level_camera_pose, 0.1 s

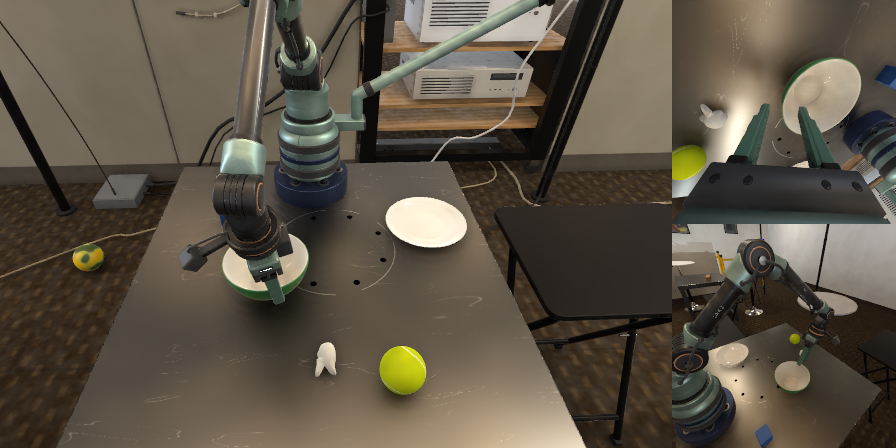R -98 482 436, 3 95 32, -34 -29 90, 42. Camera 570, 0 64 77, 100 0 0
R476620359503595532466471590042

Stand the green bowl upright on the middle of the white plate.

R476625361503595532466471589042
